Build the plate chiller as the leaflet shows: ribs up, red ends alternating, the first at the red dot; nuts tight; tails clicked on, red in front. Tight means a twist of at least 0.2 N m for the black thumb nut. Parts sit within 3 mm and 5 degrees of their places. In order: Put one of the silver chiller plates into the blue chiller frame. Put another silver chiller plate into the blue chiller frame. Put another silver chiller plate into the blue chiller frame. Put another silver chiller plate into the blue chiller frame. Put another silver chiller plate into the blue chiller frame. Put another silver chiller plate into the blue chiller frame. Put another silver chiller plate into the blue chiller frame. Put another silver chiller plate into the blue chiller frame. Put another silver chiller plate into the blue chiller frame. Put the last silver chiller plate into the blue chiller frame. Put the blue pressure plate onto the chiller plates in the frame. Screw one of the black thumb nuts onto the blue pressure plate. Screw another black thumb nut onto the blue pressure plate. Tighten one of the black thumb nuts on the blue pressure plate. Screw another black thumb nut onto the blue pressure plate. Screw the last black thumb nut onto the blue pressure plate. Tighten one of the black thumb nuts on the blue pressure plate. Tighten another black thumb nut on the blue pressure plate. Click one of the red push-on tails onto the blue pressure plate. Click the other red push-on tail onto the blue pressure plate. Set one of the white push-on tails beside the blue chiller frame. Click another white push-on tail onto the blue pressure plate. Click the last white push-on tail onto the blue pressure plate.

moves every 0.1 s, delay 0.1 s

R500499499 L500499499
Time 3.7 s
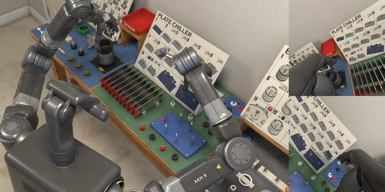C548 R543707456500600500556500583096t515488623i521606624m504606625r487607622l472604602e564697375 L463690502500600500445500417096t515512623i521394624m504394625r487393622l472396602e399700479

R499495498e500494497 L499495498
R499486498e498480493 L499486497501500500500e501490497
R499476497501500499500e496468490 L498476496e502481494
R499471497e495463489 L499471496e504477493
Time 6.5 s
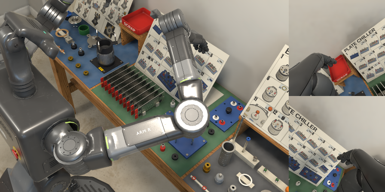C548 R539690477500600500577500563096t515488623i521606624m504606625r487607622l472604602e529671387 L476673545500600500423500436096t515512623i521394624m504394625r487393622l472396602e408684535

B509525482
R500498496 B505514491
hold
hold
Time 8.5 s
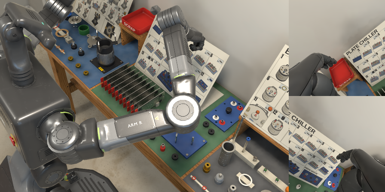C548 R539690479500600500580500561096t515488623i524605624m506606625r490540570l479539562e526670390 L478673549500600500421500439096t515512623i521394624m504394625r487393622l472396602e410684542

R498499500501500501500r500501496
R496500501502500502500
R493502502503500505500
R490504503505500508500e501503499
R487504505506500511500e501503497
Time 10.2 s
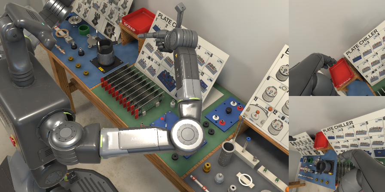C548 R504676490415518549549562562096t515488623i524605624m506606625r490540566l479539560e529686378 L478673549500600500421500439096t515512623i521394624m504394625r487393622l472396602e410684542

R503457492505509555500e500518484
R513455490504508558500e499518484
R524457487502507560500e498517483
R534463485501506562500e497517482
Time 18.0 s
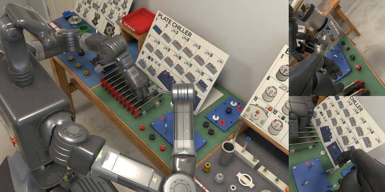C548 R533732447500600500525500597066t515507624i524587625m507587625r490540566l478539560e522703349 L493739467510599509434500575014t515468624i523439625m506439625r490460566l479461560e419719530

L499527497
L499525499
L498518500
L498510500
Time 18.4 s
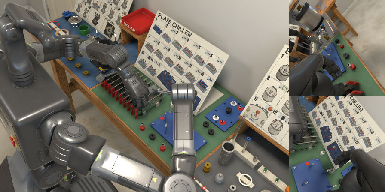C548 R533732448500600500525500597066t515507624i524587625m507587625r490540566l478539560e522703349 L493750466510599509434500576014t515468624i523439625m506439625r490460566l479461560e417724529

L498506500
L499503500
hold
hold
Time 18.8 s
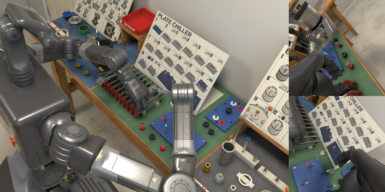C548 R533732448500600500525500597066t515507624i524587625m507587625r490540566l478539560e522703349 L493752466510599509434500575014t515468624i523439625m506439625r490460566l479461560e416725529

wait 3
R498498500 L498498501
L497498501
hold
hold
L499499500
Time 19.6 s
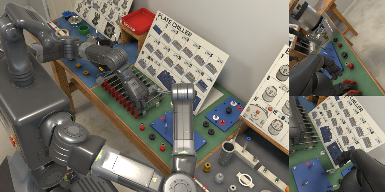C548 R533732447500600500525500597066t515507624i524587625m507587625r490540566l478539560e522703349 L493751466510599509434500575014t515468624i523439625m506439625r490460566l479461560e416725529

hold
L499498500500501500500e502484508
Le503469514
Le503462516
Le503463513
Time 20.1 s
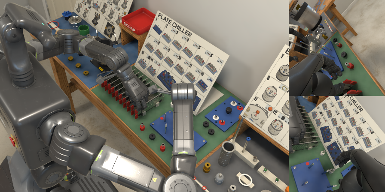C548 R533732448500600500525500597066t515507624i524587625m507587625r490540566l478539560e522703349 L493751466510599509435500576014t515468624i523439625m506439625r490460566l479461560e417715533

Le504462511
L499499500e505461508
Le505462506
Le505462503
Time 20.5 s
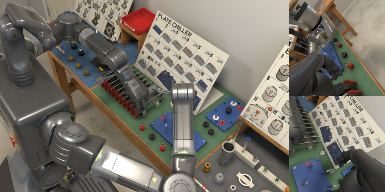C548 R533732447500600500525500597066t515507624i524587625m507587625r490540566l478539560e522703349 L493751466510599509435500576014t515468624i523439625m506439625r490460566l479461560e419699537

Le504471501
hold
hold
hold
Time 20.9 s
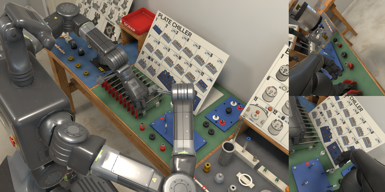C548 R533732447500600500525500597066t515507624i524587625m507587625r490540566l478539560e522703349 L493751466510599509435500576014t515468624i523439625m506439625r490460566l479461560e420692537

L500505502
L501512503500499499500
L501515503
L501513502
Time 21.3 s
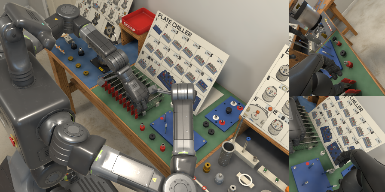C548 R533732448500600500525500597066t515507624i524587625m507587625r490540566l478539560e522703349 L493755467511599509434501575014t515468624i523439625m506439625r490460566l479461560e420694537

L500510501
L499508500
L499505500
L499503501
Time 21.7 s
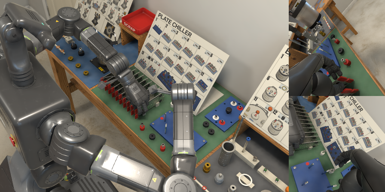C548 R533732447500600500525500597066t515507624i524587625m507587625r490540566l478539560e522703349 L494759467511599509434501575014t515468624i523439625m506439625r490460566l479461560e420697537

hold
hold
hold
R498497502501500504500t500494500i500505500m500505500 Lt500495500i500505500m500504500
R497496504503500509500i500506500 L498500501
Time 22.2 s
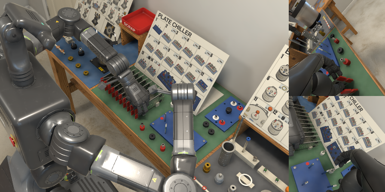C548 R533732447500600500525500597066t515507624i524587625m507588625r490540566l478539560e522703349 L494760467511599509434500575013t515467624i523439625m506439625r490460566l479461560e420697537

R497494506505500513500 L498499501500500500500i500505500m500505500
R497493508507500515500 Lt500496500i500505500m500505500
R497492508508500516500 Lt500496500i500505500m500505500
R496493507507500516500 L499497500t500498500i500506500m500505500
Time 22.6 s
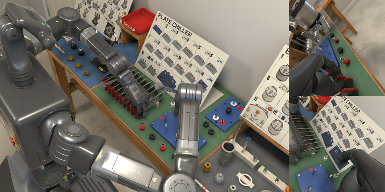C548 R532730450480598508526497597077t515501624i524593625m507592625r490540566l478539560e521705350 L493760468511599509434500575002t515462625i524445626m506445625r490460566l479461560e419697537

R496493507507500516500 L500488501t500497499i500502499m500501499
R497494508507500516500 L502477503t501491497i499503498m500502498r500500498l500500498e501484501
R497494508507501516500 L504467505499500501500t501486495i498505497m500504497r500500497l501500497
R496494508507501516500 L506462507498500503500t501485494i499504497
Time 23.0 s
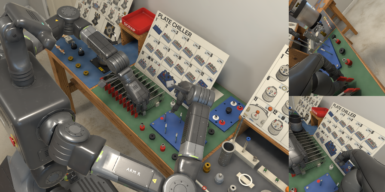C548 R530727454459589518527493596077t515501624i524593625m507592625r490540566l478539560e521708351 L494754469511599509434500575000t515462625i524448626m506446625r490460565l478461559e420692537

R496494508508500516500 L510459510496500505500t502483494i499506497m500506498r500500497l501499497
R497494508508500516500 L512458512495500506500t502484495r500500497
R496494508507500516500 L516458515494500507500t502486496m499508497l500500498
R495494509507500516500 L518458517493500507500i498508497r500500497l500500498
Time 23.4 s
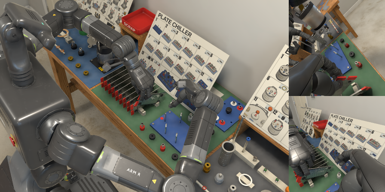C548 R528724458439575527529489595077t515501624i524593625m507592625r490540566l478539560e521713353 L499738473503600503434500575000t515460624i524447626m507445626r490460561l479460555e421686537

R495494508507500516500 L519458517493500508500
R495495507507500516500 L519457516493500508500t503485495i498507497r500499497l500499498e517485488
R496495507507500516500 L515455511492496508500
R496495508507500517500 L510455506492491507500
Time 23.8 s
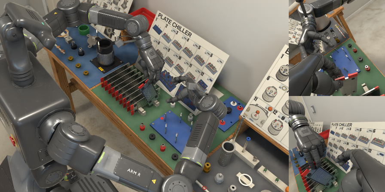C548 R526722461424556533532487594077t515501624i524593625m507592625r490540566l478539560e519718356 L507721479492599492434500575000t515461625i524448625m506446626r490459558l479460553e427680533

R495495508507500517500 L505462501493486506500r499499498l500499498
R494495508507501516500 L504468497495483504500
R495495508507501516500 L503473495496482503500
R495496508507500516500e495514508 L502474495496482503500r500498499e495480499
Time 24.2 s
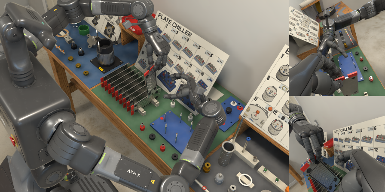C548 R525719465414533539536485592077t515501624i524593625m507592625r490540566l478539560e517725360 L510706478487597481420501560000t515461625i524447626m506446626r490458556l478459551e427674532

R494496508507500516500 L502476496496483503500e495481499
R493495508507500516500 L502479497497486502500e495485499
R489495510506500515500 L501485498498490501500e497490499
R486496510505500512500 L499491499498494501500e499493499
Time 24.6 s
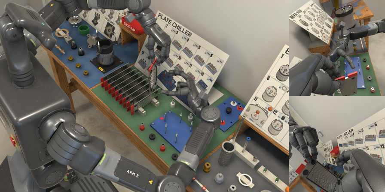C548 R522717468409508541539485591077t515501624i524593625m507592625r490540566l478539560e514731363 L511697476488596473409500541000t515461625i524447626m506447626r490457556l478459551e425667531

R484497509504500507500 L498495500499497501500
R485499507502500503500 L498496500499498500500
R489499505
R493499503
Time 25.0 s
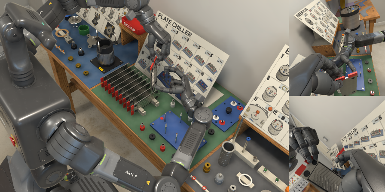C548 R517716471409498541541484590077t515501624i524593625m507592625r490540566l478539560e512734364 L511696476489595471407500536000t515461625i524447626m506447626r490457556l478459551e424666531

L499498500
hold
hold
hold
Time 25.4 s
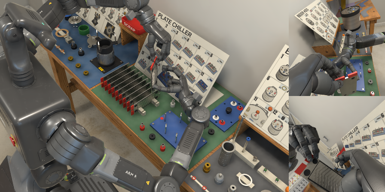C548 R516716472409498541541485590077t515501624i524593625m507592625r490540566l478539560e512735364 L511695476489595471407500536000t515461625i524447626m506447626r490457556l478459551e425666531

R493498501499500500500t500505500i500495500m500496500
R488498502498500500500
R486497502498500501500t500502500i500499500m500499500
R488497502498500501500t500506500i500498500m500497500r500500499l501500499
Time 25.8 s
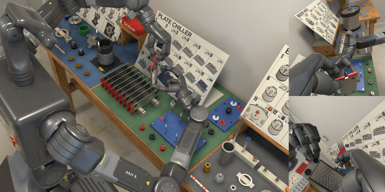C548 R513716472409498541541486590069t515505624i524589625m507589625r490540566l478539560e512734363 L511696476489595471407500536000t515461625i524447626m506447626r490457556l478459551e425666531

R492498502t500501500i499500500m499500500r499500500l501500500
R496498501t500505500i500497500m500497500r500500499l500500499
Rt500499500i500499500m500499500r500500501l500500501
Lt504485494
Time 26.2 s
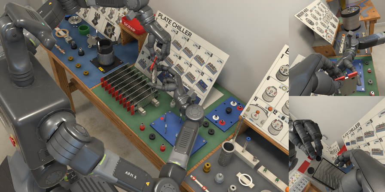C548 R511715473409498541541488591064t515508624i524587625m506587625r490540565l478539559e512734363 L511696476489595471407500536000t515461625i524447626m506447626r490457556l478459551e425666531

Rm500501500
R498499500
R498499501t500499500
Rl500500499
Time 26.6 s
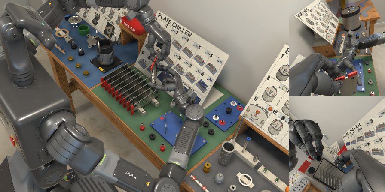C548 R511715473409498541541488591066t515506624i524587625m507588625r490540566l479539560e512734363 L511696476489595471407500536000t516461625i524447626m506447626r490457556l478459551e425666531

hold
hold
R498499500500499499500
R497498501500498499500
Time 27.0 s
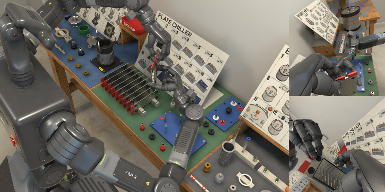C548 R511715473408498540540488591067t515506624i524587625m507588625r490540566l478539559e512734363 L511696476489595471407500536000t516461625i524447626m506447626r490457556l478459551e425666531

hold
hold
hold
Rt500503500i500497500m500497500
Rt500505500i500495500m500495500
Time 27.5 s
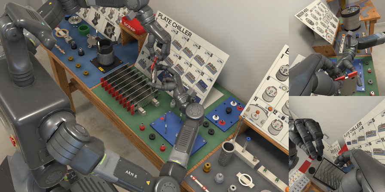C548 R511715473408499539539487591066t515506624i524587625m507588625r490540566l478539559e512734364 L511696476489595471407500536000t516461625i524447626m506447626r490457556l478459551e425666531

hold
Rt500505500i500495500m500495500
R499499500t500504500i500495500m500495500
Rt500499500i500495500m500495500
Rt500503500i500499500m500499500r500500499
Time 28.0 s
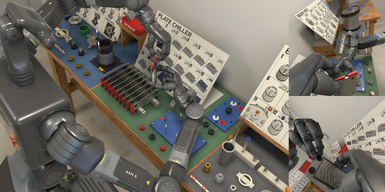C548 R511715473408499539539488591056t515510624i524581626m507582625r490540566l478539559e512734364 L511696476489595471407500536000t516461625i524447626m506447625r490457556l478459551e425666531

Rt500508500i500498500m500498500r500500498l501500499
Rt500514499i500497500m500498499r500500497l501500497
Rt500512499m500496499r500500497
Rt500512499i499494500m500494499r500500497
